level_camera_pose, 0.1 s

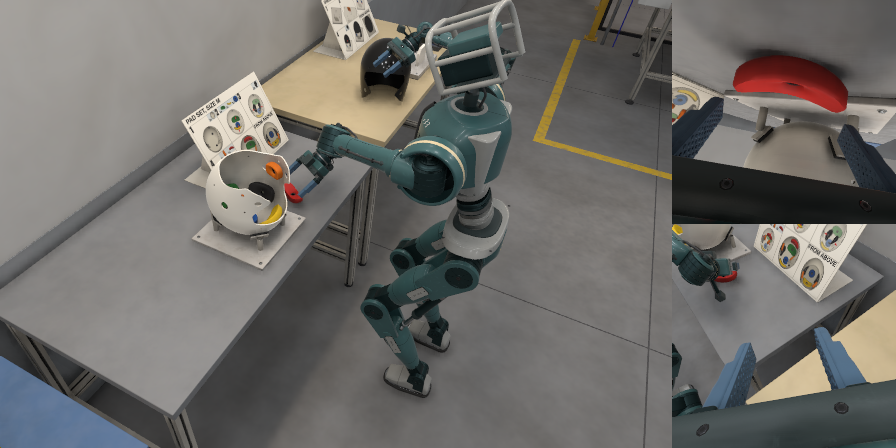R 209 838 1784, -75 55 -36, -53 -20 82, 57. L -99 1092 1385, -70 57 -42, 51 0 -86, 110. Base. Camera 1151, 3 68 74, 100 -4 0
R552710696425555464447480582057 L475773596430557458551500414110 B500500500

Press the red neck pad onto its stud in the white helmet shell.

L475774596
